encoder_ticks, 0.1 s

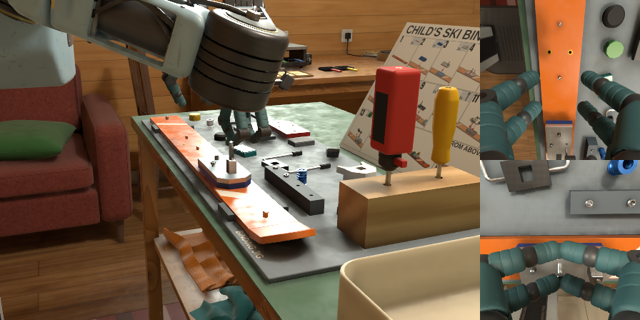R joints 65 40 -76 118 -108 98 -16, 392 -134 885, 0 0 -100, 0 -100 0, 0, tips 19 -6 108, 19 6 108, -19 8 109, -19 -8 109. L joints 86 39 -88 125 -93 91 86, 355 59 943, 0 0 -100, 100 0 0, 40, tips 19 28 131, 19 -28 131, -19 -28 131, -19 28 131. Torso joints 680. Base. Camera 89 -955 1140, 32 90 -30, 94 -34 0
2790,2507,1188,3388,817,3161,1864,0,19,-6,108,19,6,108,-19,8,109,-19,-8,109,3026,2489,1051,3466,992,3078,3026,40,19,28,131,19,-28,131,-19,-28,131,-19,28,131,680,0,0,2048

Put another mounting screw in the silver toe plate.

2788,2505,1185,3379,813,3157,1858,0,19,-4,107,19,4,107,-19,4,106,-19,-4,106,3026,2489,1051,3467,992,3078,3026,40,19,28,131,19,-28,131,-19,-28,131,-19,28,131,680,0,0,2048
